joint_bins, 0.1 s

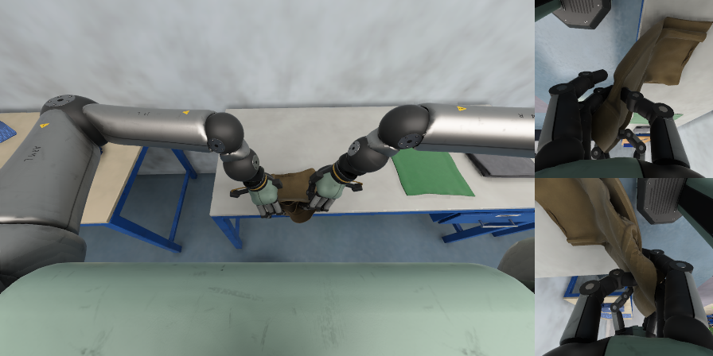R joints 98 56 -104 138 -61 -2 -10, 370 -130 1056, 3 35 -94, -100 0 -3, 0, tips 0 12 123, 23 25 147, 0 18 148, -23 25 146. L joints 83 26 -91 129 -70 -13 8, 360 -28 1038, 3 -36 -93, 100 0 3, 0, tips 0 1 139, 23 -31 147, 0 -16 147, -23 -25 147. Torso joints 854. Base. Head 0 58. Camera 124 -1 1566, 53 0 -85, 0 -100 0

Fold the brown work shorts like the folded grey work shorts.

125 126 126 125 129 126 126 0 128 128 128 128 128 128 128 128 128 128 128 128 125 128 126 126 129 124 125 0 128 128 128 128 128 128 128 128 128 128 128 128 137 128 128 128 128 128
